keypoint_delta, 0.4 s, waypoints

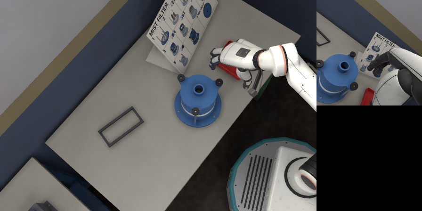R 157 1162 498, 0 100 1, -77 -1 64, 116, tips 21 -2 177, 33 135 178, 9 135 178, -14 57 93, -30 55 84. Camera 2308, -9 95 31, 100 9 0

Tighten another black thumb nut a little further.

R524470494528498498476501496t500486498i500514499m500514500r500500499l500500500
